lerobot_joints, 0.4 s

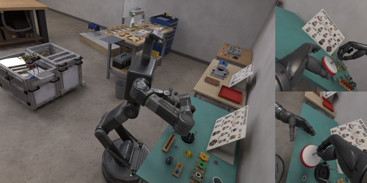R joints 82 31 -96 120 -131 60 -126, 385 12 956, 0 0 -100, 70 71 0, 0, tips 15 39 124, 24 50 125, 6 55 126, -10 42 56, -22 42 51. L joints -20 14 1 112 96 -38 3, 362 112 903, 19 -98 -9, -98 -19 0, 96, tips 15 12 123, 21 -106 124, 4 -106 125, -13 -107 122, -28 -104 102. Torso joints 346. Base. Camera 105 -1127 1840, -9 82 -56, 97 21 14
{"right_j1.pos": 82.0, "right_j2.pos": 30.7, "right_j3.pos": -95.6, "right_j4.pos": 119.6, "right_j5.pos": -130.5, "right_j6.pos": 60.3, "right_j7.pos": -126.5, "right_grip.pos": 0, "right_thumb_x.pos": 15.5, "right_thumb_y.pos": 39.3, "right_thumb_z.pos": 124.1, "right_index_x.pos": 23.5, "right_index_y.pos": 50.1, "right_index_z.pos": 125.4, "right_middle_x.pos": 5.5, "right_middle_y.pos": 54.9, "right_middle_z.pos": 126.0, "right_ring_x.pos": -10.4, "right_ring_y.pos": 42.2, "right_ring_z.pos": 56.1, "right_little_x.pos": -21.9, "right_little_y.pos": 41.6, "right_little_z.pos": 51.1, "left_j1.pos": -20.0, "left_j2.pos": 13.5, "left_j3.pos": 1.0, "left_j4.pos": 111.6, "left_j5.pos": 95.8, "left_j6.pos": -38.0, "left_j7.pos": 2.9, "left_grip.pos": 100, "left_thumb_x.pos": 15.1, "left_thumb_y.pos": 12.0, "left_thumb_z.pos": 123.1, "left_index_x.pos": 21.1, "left_index_y.pos": -105.7, "left_index_z.pos": 124.2, "left_middle_x.pos": 4.0, "left_middle_y.pos": -106.2, "left_middle_z.pos": 125.3, "left_ring_x.pos": -12.5, "left_ring_y.pos": -106.9, "left_ring_z.pos": 121.5, "left_little_x.pos": -28.1, "left_little_y.pos": -104.4, "left_little_z.pos": 102.2, "t1.pos": 345.8, "forward.pos": 0.0, "left.pos": 0.0, "turn_left.pos": 0.0}

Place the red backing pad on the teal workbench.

{"right_j1.pos": 78.1, "right_j2.pos": 30.3, "right_j3.pos": -97.7, "right_j4.pos": 117.4, "right_j5.pos": -135.4, "right_j6.pos": 57.9, "right_j7.pos": -126.2, "right_grip.pos": 0, "right_thumb_x.pos": 15.6, "right_thumb_y.pos": 50.8, "right_thumb_z.pos": 120.2, "right_index_x.pos": 22.6, "right_index_y.pos": 45.5, "right_index_z.pos": 123.9, "right_middle_x.pos": 5.9, "right_middle_y.pos": 47.2, "right_middle_z.pos": 122.7, "right_ring_x.pos": -10.6, "right_ring_y.pos": 42.5, "right_ring_z.pos": 55.9, "right_little_x.pos": -21.5, "right_little_y.pos": 41.4, "right_little_z.pos": 51.5, "left_j1.pos": -20.0, "left_j2.pos": 13.5, "left_j3.pos": 1.0, "left_j4.pos": 111.6, "left_j5.pos": 95.8, "left_j6.pos": -38.0, "left_j7.pos": 2.9, "left_grip.pos": 100, "left_thumb_x.pos": 15.0, "left_thumb_y.pos": 12.0, "left_thumb_z.pos": 123.1, "left_index_x.pos": 21.1, "left_index_y.pos": -105.6, "left_index_z.pos": 124.2, "left_middle_x.pos": 3.9, "left_middle_y.pos": -106.2, "left_middle_z.pos": 125.3, "left_ring_x.pos": -12.6, "left_ring_y.pos": -106.9, "left_ring_z.pos": 121.5, "left_little_x.pos": -28.1, "left_little_y.pos": -104.4, "left_little_z.pos": 102.2, "t1.pos": 345.8, "forward.pos": 0.1, "left.pos": 0.0, "turn_left.pos": 0.0}
